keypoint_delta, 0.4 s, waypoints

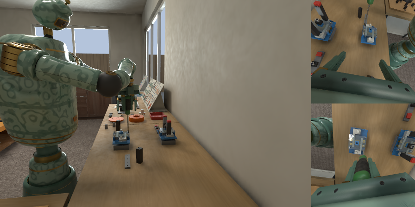R -144 217 957, -1 100 0, 85 1 52, 29. L -184 276 1187, 8 71 -70, -99 0 -11, 100. Base. Camera 1216, 0 20 98, 100 -1 0

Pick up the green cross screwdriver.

R501509500521500522476500480 L500500500 B500500500
